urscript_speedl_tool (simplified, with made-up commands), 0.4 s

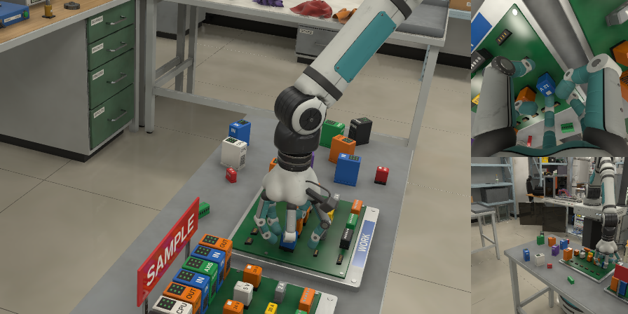R 146 645 954, 2 100 -1, -94 2 34, 49, tips 0 -51 147, 26 -9 109, 14 19 147, -14 19 147, -25 -8 108. Base. Camera 685, 4 46 89, 100 -8 0

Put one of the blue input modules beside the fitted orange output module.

speedl(in_tool([-0.008, 0.002, -0.019, 0.00, 0.00, 0.00]), a=5)
rq_move(163)
set_thumb([0.000, -0.008, -0.003])
set_index([0.000, 0.000, 0.000])
set_middle([0.000, 0.000, 0.000])
set_ring([-0.003, 0.003, 0.000])
set_little([0.000, 0.000, 0.000])
set_base([0.000, 0.000, 0.000])
